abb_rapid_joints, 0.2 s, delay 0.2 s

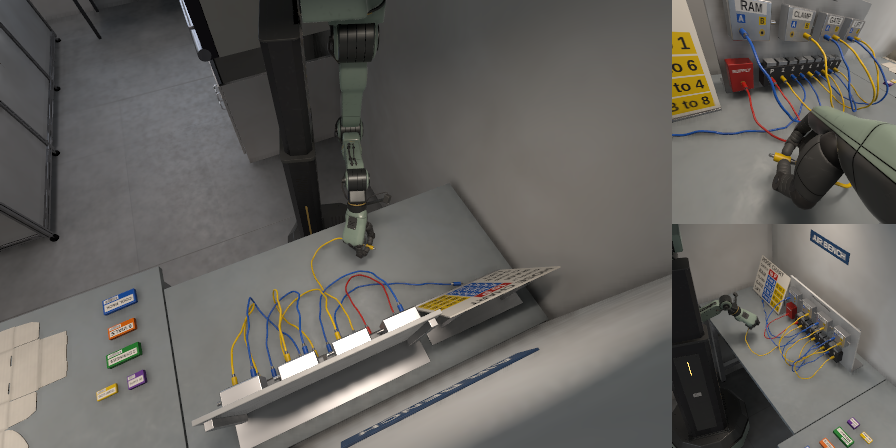R joints 94 -15 130 1 -79 39, 98 -391 938, 38 -10 -92, -55 -82 -14, 0, tips 23 44 128, 25 69 131, 8 54 76, -13 52 67. Torso joints 739. Base. Camera -51 -854 1968, 4 48 -87, 99 -10 -1
MoveAbsJ [93.6,-15.3,129.8,0.5,-79.2,38.9], vmax, fine, tool0;
g_MoveTo 0.0;
Set_thumb [22.6,43.8,128.3];
Set_index [24.6,68.6,130.6];
Set_middle [8.4,53.5,76.1];
Set_ring [-13.4,52.3,66.9];
Set_torso [739.4];
Set_base [0.0,0.0,0.0];

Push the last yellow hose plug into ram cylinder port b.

MoveAbsJ [105.1,-12.2,131.6,0.5,-85.1,37.0], vmax, fine, tool0;
Set_thumb [25.2,64.9,115.9];
Set_index [28.5,48.9,117.8];
Set_middle [8.3,53.5,76.3];
Set_ring [-13.4,51.6,67.2];
Set_base [0.1,0.0,0.0];
